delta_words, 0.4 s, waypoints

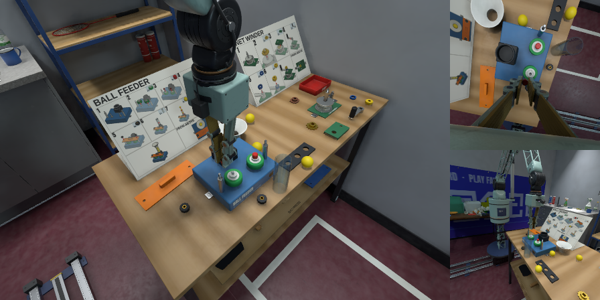R -41 461 445, -1 100 0, 73 1 -68, 16. Base. Camera 626, -6 70 71, 100 8 0

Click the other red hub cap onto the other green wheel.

R right 21 down 29 near 1 cw 1 tipright 1 close 8 B500500500
